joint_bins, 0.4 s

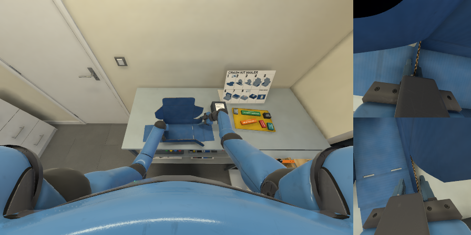R joints 13 31 37 40 -72 -115, 596 -194 37, 15 59 -79, 99 -7 13, 40. L joints -16 8 74 -7 -61 19, 541 109 19, 38 1 -92, 2 -100 0, 6. Torso joints 845. Base. Head 0 58. Camera 94 0 907, 53 0 -85, 0 -100 0

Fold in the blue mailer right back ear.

129 118 145 127 122 132 110 128 128 128 128 128 128 0 128 128 128 128 128 128
